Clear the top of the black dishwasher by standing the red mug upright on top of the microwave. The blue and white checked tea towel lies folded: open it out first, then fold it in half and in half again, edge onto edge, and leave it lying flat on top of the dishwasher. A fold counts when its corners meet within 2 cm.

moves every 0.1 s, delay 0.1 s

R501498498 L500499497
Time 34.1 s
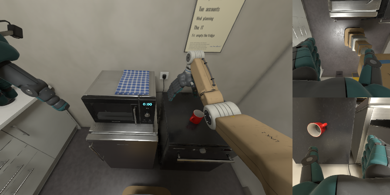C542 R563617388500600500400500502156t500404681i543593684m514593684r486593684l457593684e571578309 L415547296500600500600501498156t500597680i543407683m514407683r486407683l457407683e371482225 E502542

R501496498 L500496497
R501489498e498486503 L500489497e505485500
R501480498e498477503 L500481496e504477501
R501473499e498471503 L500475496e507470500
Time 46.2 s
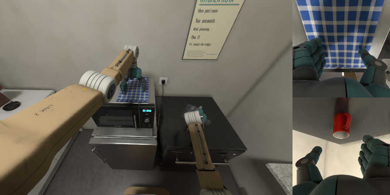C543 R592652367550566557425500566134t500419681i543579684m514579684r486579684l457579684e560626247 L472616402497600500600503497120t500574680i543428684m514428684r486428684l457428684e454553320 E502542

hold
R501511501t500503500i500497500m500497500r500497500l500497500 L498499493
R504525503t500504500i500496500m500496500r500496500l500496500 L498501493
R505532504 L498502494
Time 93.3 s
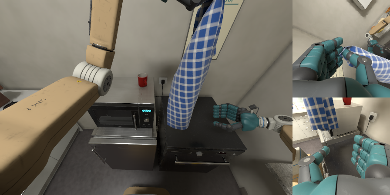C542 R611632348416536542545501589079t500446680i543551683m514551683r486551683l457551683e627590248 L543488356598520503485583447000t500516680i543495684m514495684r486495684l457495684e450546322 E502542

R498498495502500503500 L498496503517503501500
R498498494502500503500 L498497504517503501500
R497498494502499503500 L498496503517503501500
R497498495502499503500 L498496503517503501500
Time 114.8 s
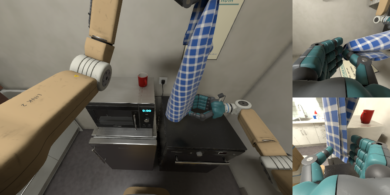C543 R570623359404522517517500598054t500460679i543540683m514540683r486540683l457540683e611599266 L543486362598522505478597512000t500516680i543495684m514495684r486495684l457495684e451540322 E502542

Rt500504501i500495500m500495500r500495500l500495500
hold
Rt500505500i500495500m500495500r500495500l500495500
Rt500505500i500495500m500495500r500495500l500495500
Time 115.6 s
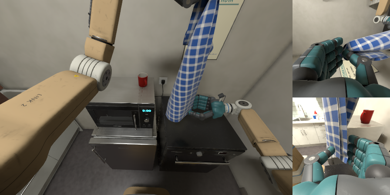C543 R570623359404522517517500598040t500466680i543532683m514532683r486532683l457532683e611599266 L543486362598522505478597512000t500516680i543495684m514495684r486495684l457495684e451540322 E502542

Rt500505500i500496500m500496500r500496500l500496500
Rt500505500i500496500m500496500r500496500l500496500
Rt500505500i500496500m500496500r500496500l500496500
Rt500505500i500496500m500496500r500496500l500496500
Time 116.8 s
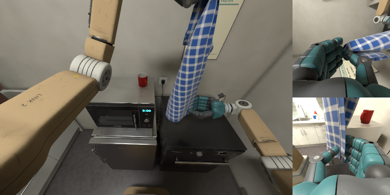C543 R570623359404522517517500598011t500481680i543518683m514518683r486518683l457518683e611599266 L543486362598522505478597512000t500516680i543495684m514495684r486495684l457495684e451540322 E502542

Rt500505500i500496500m500496500r500496500l500496500
Rt500505500i500496500m500496500r500496500l500496500
Rt500505500i500496500m500496500r500496500l500496500
Rt500505500i500496500m500496500r500496500l500496500
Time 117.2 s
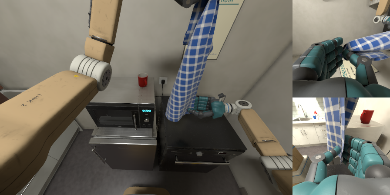C543 R570623359404522517517500598001t500486680i543513683m514513683r486513683l457513683e611599266 L543486362598522505478597512000t500516680i543495684m514495684r486495684l457495684e451540322 E502542

Rt500505500i500496500m500496500r500496500l500496500
Rt500505500i500496500m500496500r500496500l500496500
Rt500501499i500495500m500495500r500495500l500495500
Ri500494500m500494500r500494500l500494500
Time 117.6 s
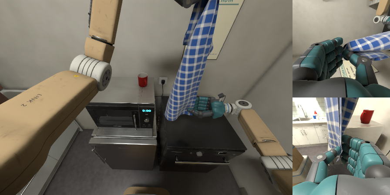C543 R570623359404522517517500598000t500488681i543511684m514511684r486511684l457511684e611599266 L543486362598522505478597512000t500516680i543495684m514495684r486495684l457495684e451540322 E502542

Ri500494499m500499499r500499499l500494499
Rt500509497i500498499m500498499r500498499l500498499
Rt500518493i500495497m500495497r500495497l500495497
Rt500525489i500491496m500491496r500491496l500491496
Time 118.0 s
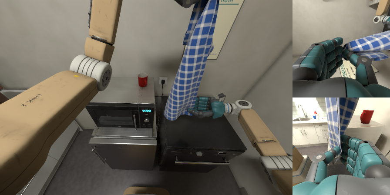C543 R570623359404522517517500598000t500486681i543508684m514508684r486508684l457508684e611599266 L543486362598522505478597512000t500516680i543495684m514495684r486495684l457495684e451540322 E502542

Rt500525487i500490495m500490495r500490495l500490495
hold
hold
R499499499
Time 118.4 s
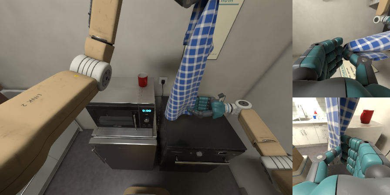C543 R570623359404522517517500598000t500488681i543508684m514508684r486508684l457508684e611599266 L543486362598522505478597512000t500516680i543495684m514495684r486495684l457495684e451540322 E502542

R501504499
R503508498
R504511497
R504512497
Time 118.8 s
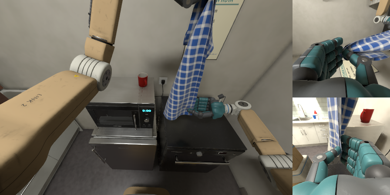C543 R571625359404522517517500598000t500488681i543508684m514508684r486508684l457508684e610599267 L543486362597522505478597512000t500516680i543495684m514495684r486495684l457495684e451540322 E502542

R504513498
R505513498
R505515497
R505517496
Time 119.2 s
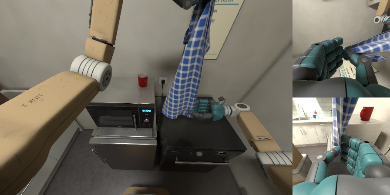C543 R573629359404521517517500599000t500488681i543508684m514508684r486508684l457508684e609599270 L544487362597522505477597512000t500517681i543495684m514495684r486495684l457495684e451541322 E502542

R505518496
R506519495
R506519495
R506520494
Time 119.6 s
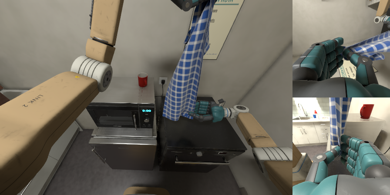C543 R575634359403520517517499599000t500488681i543508684m514509684r486509684l457508684e607597274 L544488362597523505477597512000t500519681i543497683m514497683r486497683l457497683e452541322 E502542

R506521494
R504519493 Lt500472487
R502514493
hold
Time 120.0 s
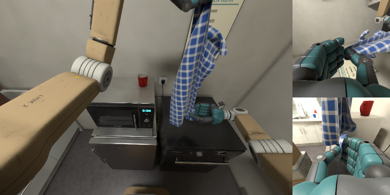C543 R578639360403519517517499599000t500488681i543509684m514509684r486509684l457509684e605594279 L544488362597523505476596512000t500523683i543499682m514499682r486499682l457499682e452541322 E502542

hold
R496495497
hold
hold
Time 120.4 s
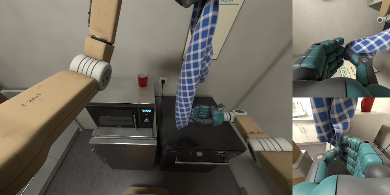C543 R579643359404522517517500598000t500490680i543508683m514508683r486508683l457508683e605594280 L543485361598522505478597512000t500519681i543498682m514498682r486498682l457498682e451540322 E502542

hold
R496495496
hold
hold
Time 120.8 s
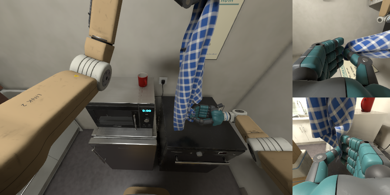C543 R579643359404522517517500598000t500490680i543508683m514508683r486508683l457508683e605594280 L543486362598522505478597512000t500519681i543498682m514498682r486498682l457498682e451540322 E502542

hold
hold
hold
hold
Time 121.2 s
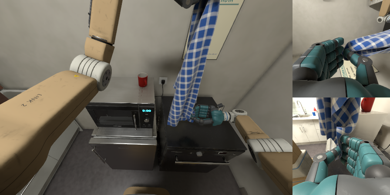C543 R579643359404522517517500598000t500490680i543508683m514508683r486508683l457508683e605594280 L543486362598522505478597512000t500519681i543498682m514498682r486498682l457498682e451540322 E502542

hold
hold
hold
hold
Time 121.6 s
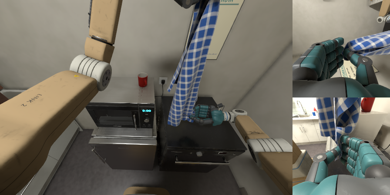C543 R579643359404522517517500598000t500490680i543508683m514508683r486508683l457508683e605594280 L543486362598522505478597512000t500519681i543498682m514498682r486498682l457498682e451540322 E502542

hold
hold
hold
hold
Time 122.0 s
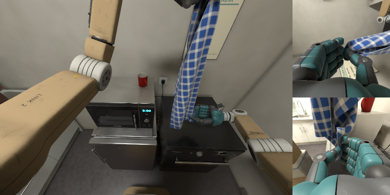C543 R579643359404522517517500598000t500490680i543508683m514508683r486508683l457508683e605594280 L543486362598522505478597512000t500519681i543498682m514498682r486498682l457498682e451540322 E502542

hold
hold
hold
hold
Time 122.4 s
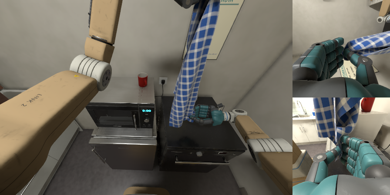C543 R579643359404522517517500598000t500490680i543508683m514508683r486508683l457508683e605594280 L543486362598522505478597512000t500519681i543498682m514498682r486498682l457498682e451540322 E502542

hold
hold
hold
hold
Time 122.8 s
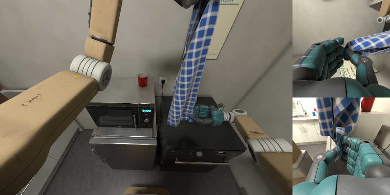C543 R579643359404522517517500598000t500490680i543508683m514508683r486508683l457508683e605594280 L543486362598522505478597512000t500519681i543498682m514498682r486498682l457498682e451540322 E502542

hold
hold
hold
hold
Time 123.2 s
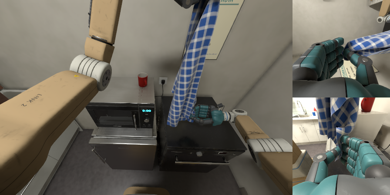C543 R579643359404522517517500598000t500490680i543508683m514508683r486508683l457508683e605594280 L543486362598522505478597512000t500519681i543498682m514498682r486498682l457498682e451540322 E502542

hold
hold
hold
hold
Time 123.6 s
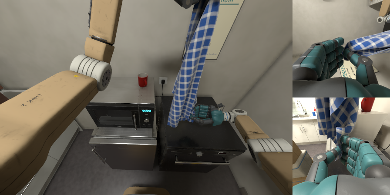C543 R579643359404522517517500598000t500490680i543508683m514508683r486508683l457508683e605594280 L543486362598522505478597512000t500519681i543498682m514498682r486498682l457498682e451540322 E502542

hold
hold
hold
hold
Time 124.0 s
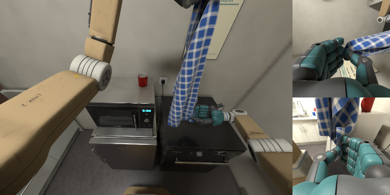C543 R579643359404522517517500598000t500490680i543508683m514508683r486508683l457508683e605594280 L543486362598522505478597512000t500519681i543498682m514498682r486498682l457498682e451540322 E502542

hold
hold
hold
hold
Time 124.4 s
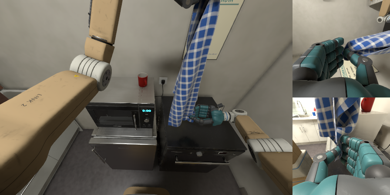C543 R579643359404522517517500598000t500490680i543508683m514508683r486508683l457508683e605594280 L543486362598522505478597512000t500519681i543498682m514498682r486498682l457498682e451540322 E502542

hold
hold
hold
hold
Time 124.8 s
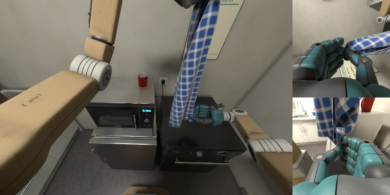C543 R579643359404522517517500598000t500490680i543508683m514508683r486508683l457508683e605594280 L543486362598522505478597512000t500519681i543498682m514498682r486498682l457498682e451540322 E502542

hold
hold
hold
hold
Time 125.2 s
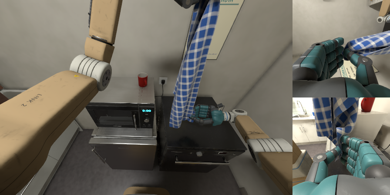C543 R579643359404522517517500598000t500490680i543508683m514508683r486508683l457508683e605594280 L543486362598522505478597512000t500519681i543498682m514498682r486498682l457498682e451540322 E502542

hold
hold
hold
hold
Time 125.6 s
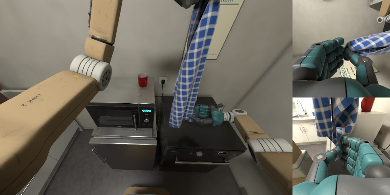C543 R579643359404522517517500598000t500490680i543508683m514508683r486508683l457508683e605594280 L543486362598522505478597512000t500519681i543498682m514498682r486498682l457498682e451540322 E502542

hold
hold
hold
hold
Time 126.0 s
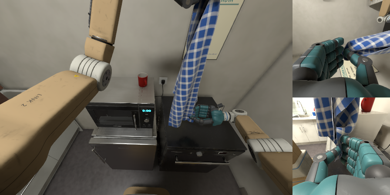C543 R579643359404522517517500598000t500490680i543508683m514508683r486508683l457508683e605594280 L543486362598522505478597512000t500519681i543498682m514498682r486498682l457498682e451540322 E502542

hold
hold
hold
hold
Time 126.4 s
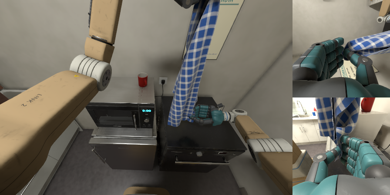C543 R579643359404522517517500598000t500490680i543508683m514508683r486508683l457508683e605594280 L543486362598522505478597512000t500519681i543498682m514498682r486498682l457498682e451540322 E502542

hold
hold
hold
hold
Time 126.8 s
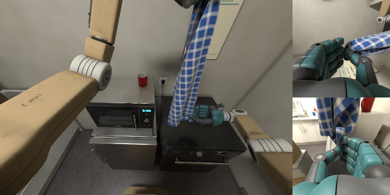C543 R579643359404522517517500598000t500490680i543508683m514508683r486508683l457508683e605594280 L543486362598522505478597512000t500519681i543498682m514498682r486498682l457498682e451540322 E502542

hold
hold
hold
hold
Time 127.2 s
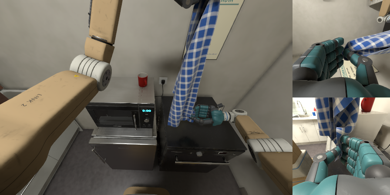C543 R579643359404522517517500598000t500490680i543508683m514508683r486508683l457508683e605594280 L543486362598522505478597512000t500519681i543498682m514498682r486498682l457498682e451540322 E502542

hold
hold
hold
hold
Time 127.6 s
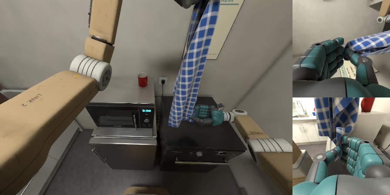C543 R579643359404522517517500598000t500490680i543508683m514508683r486508683l457508683e605594280 L543486362598522505478597512000t500519681i543498682m514498682r486498682l457498682e451540322 E502542

hold
hold
hold
hold
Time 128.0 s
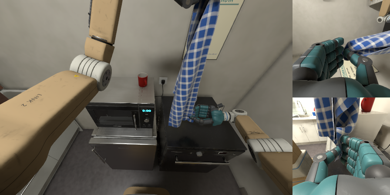C543 R579643359404522517517500598000t500490680i543508683m514508683r486508683l457508683e605594280 L543486362598522505478597512000t500519681i543498682m514498682r486498682l457498682e451540322 E502542

hold
hold
hold
hold
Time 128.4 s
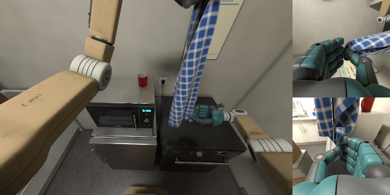C543 R579643359404522517517500598000t500490680i543508683m514508683r486508683l457508683e605594280 L543486362598522505478597512000t500519681i543498682m514498682r486498682l457498682e451540322 E502542

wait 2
Rt500522489i500491496l500491496
Rt500508495i500502499m500502499r500502499l500502499
Rt500480501i500519501m500527502r500527502l500519501
Rt500462501i500538501m500544500r500544500l500538501
Rt500454501i500542500l500542500
